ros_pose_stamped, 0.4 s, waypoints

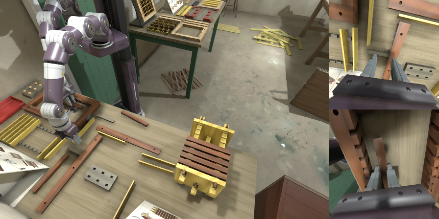R 366 177 33, 1 0 -100, 90 43 1, 20. L 470 524 105, 0 0 -100, -41 91 0, 40. Base. Camera 452 1144 845, -46 -48 -75, -73 68 2
right_pose: {position: {x: 0.3657, y: 0.1773, z: 0.0334}, orientation: {x: 0.535, y: 0.845, z: 0.004, w: 0.002}}
right_gripper: {position: 0.0204}
left_pose: {position: {x: 0.4698, y: 0.5241, z: 0.1049}, orientation: {x: -0.212, y: 0.977, z: 0.000, w: 0.002}}
left_gripper: {position: 0.0403}
base: {forward: 0.0000, left: 0.0000, turn_left: 0.000}

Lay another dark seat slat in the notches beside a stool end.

right_pose: {position: {x: 0.3700, y: 0.1677, z: 0.0980}, orientation: {x: 0.535, y: 0.845, z: 0.002, w: 0.001}}
right_gripper: {position: 0.0000}
left_pose: {position: {x: 0.4698, y: 0.5241, z: 0.1047}, orientation: {x: -0.212, y: 0.977, z: 0.001, w: 0.002}}
base: {forward: 0.0001, left: 0.0000, turn_left: 0.000}
